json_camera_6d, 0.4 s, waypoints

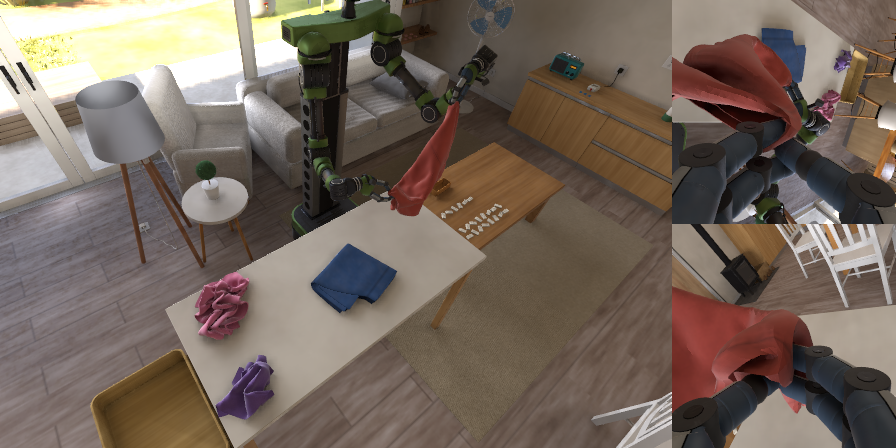R 236 -122 1543, 90 39 18, -35 91 -22, 0, tips 0 -6 145, 12 5 147, -12 4 147. L 479 -499 1450, -48 86 18, -43 -6 -90, 0, tips 0 2 144, 12 -5 148, -12 3 144. Base. Camera 2140, 5 -66 -75
{"right": {"position": [0.236, -0.122, 1.543], "rotation": [0.248, -0.135, -0.959, -0.345, 0.913, -0.218], "gripper": 0.000, "thumb": [0.000, -0.006, 0.145], "index": [0.012, 0.005, 0.147], "middle": [-0.012, 0.004, 0.147]}, "left": {"position": [0.479, -0.499, 1.450], "rotation": [0.762, 0.508, -0.401, -0.434, -0.059, -0.899], "gripper": 0.000, "thumb": [0.000, 0.002, 0.144], "index": [0.012, -0.005, 0.148], "middle": [-0.012, 0.003, 0.144]}, "base": [0.000, 0.000, 0.000]}

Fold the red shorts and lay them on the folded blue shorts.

{"right": {"position": [0.218, -0.150, 1.479], "rotation": [0.271, -0.026, -0.962, -0.386, 0.913, -0.133], "gripper": 0.000, "thumb": [0.000, 0.027, 0.123], "index": [0.012, -0.022, 0.131], "middle": [-0.012, -0.022, 0.131]}, "left": {"position": [0.504, -0.478, 1.496], "rotation": [0.778, 0.493, -0.388, -0.442, -0.009, -0.897], "gripper": 0.000, "thumb": [0.000, -0.027, 0.123], "index": [0.012, 0.025, 0.130], "middle": [-0.012, 0.022, 0.132]}, "base": [0.000, 0.000, 0.000]}
